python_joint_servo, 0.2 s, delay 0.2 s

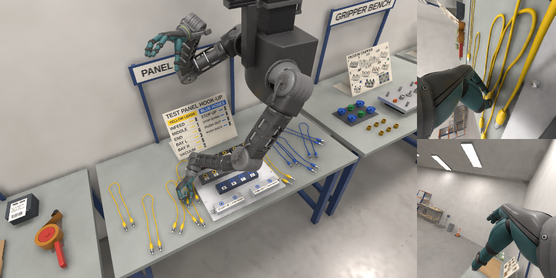R joints 58 12 -35 133 27 -82 47, 439 58 737, 47 60 -65, 63 28 72, 96, tips 15 -12 123, 21 106 124, 4 106 125, -13 107 122. L joints 32 10 -81 59 -13 -79 59, 486 146 15, -2 67 -74, -100 5 7, 3, tips 15 -34 123, 16 -59 124, 6 -44 73, -10 -40 64. Torso joints 568. Base. Camera 481 895 1109, -14 -72 -68, -96 27 -9
right.servo_j([1.021, 0.210, -0.605, 2.329, 0.476, -1.424, 0.820])
right.gripper.move(0.096)
right.move_thumb(0.015, -0.012, 0.123)
right.move_index(0.021, 0.106, 0.124)
right.move_middle(0.004, 0.106, 0.125)
right.move_ring(-0.013, 0.107, 0.122)
left.servo_j([0.558, 0.173, -1.419, 1.031, -0.219, -1.376, 1.024])
left.gripper.move(0.003)
left.move_thumb(0.015, -0.034, 0.123)
left.move_index(0.016, -0.059, 0.124)
left.move_middle(0.006, -0.044, 0.073)
left.move_ring(-0.010, -0.040, 0.064)
torso.move(0.568)
base.move(0.000, 0.000, 0.000)

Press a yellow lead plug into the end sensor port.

left.servo_j([0.550, 0.163, -1.436, 1.005, -0.276, -1.362, 1.093])
left.gripper.move(0.001)
left.move_thumb(0.016, -0.035, 0.123)
left.move_middle(0.006, -0.044, 0.068)
left.move_ring(-0.010, -0.040, 0.060)
